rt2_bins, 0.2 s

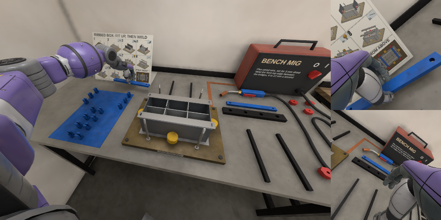R 491 -249 255, -1 0 -100, 96 29 -1, 63, tips 15 7 124, 23 86 126, 6 86 125, -10 40 66. L 591 548 59, 0 0 -100, -97 -23 0, 20, tips 14 -31 125, 24 -65 125, 7 -66 125, -10 -42 56. Base. Camera 172 42 434, 60 36 -71, 52 -85 0

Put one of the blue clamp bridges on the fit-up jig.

0 128 128 128 128 128 128 87 128 128 128 128 128 128 128 128 128 128 128 128 123 118 157 129 128 98 241 128 128 128 128 128 128 128 128 128 128 128 128 128 128 128
